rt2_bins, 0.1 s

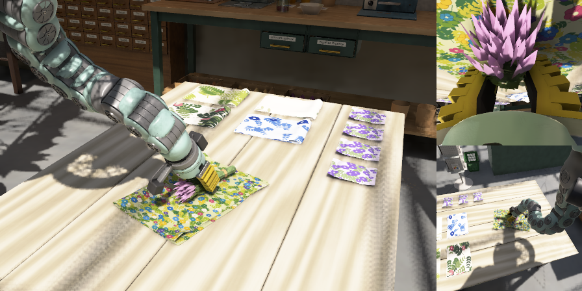R 521 -31 31, 50 30 -81, -50 86 0, 27. Camera 233 -797 513, 35 83 -44, 92 -39 2

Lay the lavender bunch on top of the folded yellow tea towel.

0 128 128 128 128 128 128 70
